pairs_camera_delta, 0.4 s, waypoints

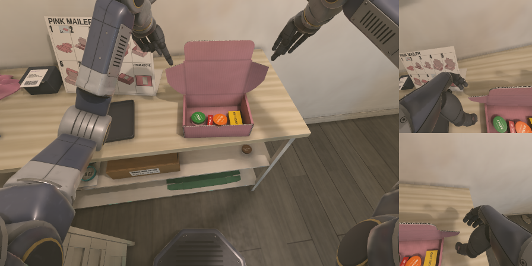R 242 -257 577, -33 54 77, 37 -68 64, 51, tips 15 14 124, 21 80 125, 4 80 125, -13 81 122, -28 83 109. L -107 -243 568, 34 52 78, 42 66 -62, 69, tips 15 -4 124, 24 -88 125, 7 -89 125, -10 -40 66, -22 -39 59. Base. Head 0 55. Camera 595, 0 -57 -82

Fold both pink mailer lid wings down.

R: position x=-12 y=-5 z=+3 rotation rx=-1.6 ry=+2.1 rz=+4.0 grip=+1 thumb thumb_x=+0 thumb_y=+0 thumb_z=+0 index index_x=-1 index_y=+0 index_z=+0 middle middle_x=+0 middle_y=-1 middle_z=+0 ring ring_x=+0 ring_y=+0 ring_z=+0 little little_x=+0 little_y=+0 little_z=+0 | L: position x=+3 y=-12 z=+7 rotation rx=-1.6 ry=-2.4 rz=-4.4 grip=+1 thumb thumb_x=+0 thumb_y=-1 thumb_z=+0 index index_x=+0 index_y=+0 index_z=+0 middle middle_x=+0 middle_y=-1 middle_z=+1 ring ring_x=+0 ring_y=+0 ring_z=+0 little little_x=+0 little_y=+0 little_z=+0 | base forward=+0 left=+0 turn_left=+0.0 | head pan=+0.7 tilt=-0.2
